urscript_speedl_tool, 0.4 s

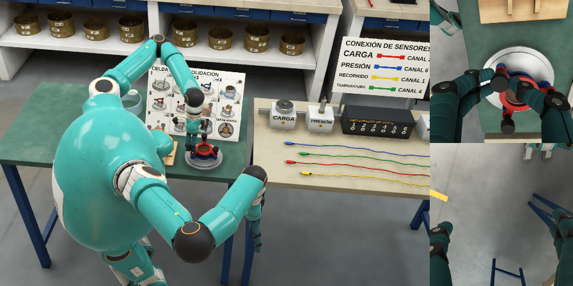R 145 1099 838, 0 100 0, -42 0 91, 126, tips 0 -75 146, 12 74 147, -12 74 147. L -40 1167 1300, -2 100 -3, 19 3 98, 16, tips 0 16 145, 12 -17 146, -12 -17 146. Base. Camera 1260, 3 66 75, 100 -4 0

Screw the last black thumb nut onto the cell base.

speedl(in_tool([0.000, 0.000, 0.000, 0.00, 0.00, 0.00]), a=5) # right
rq_move(0) # right
set_thumb([0.000, 0.000, 0.000]) # right
set_index([0.000, 0.000, 0.000]) # right
set_middle([0.000, 0.000, 0.000]) # right
speedl(in_tool([0.001, 0.001, 0.009, 0.00, 0.00, 0.00]), a=5) # left
rq_move(253) # left
set_thumb([0.000, 0.000, 0.000]) # left
set_index([0.000, 0.000, 0.000]) # left
set_middle([0.000, 0.000, 0.000]) # left
set_base([0.000, 0.000, 0.000])
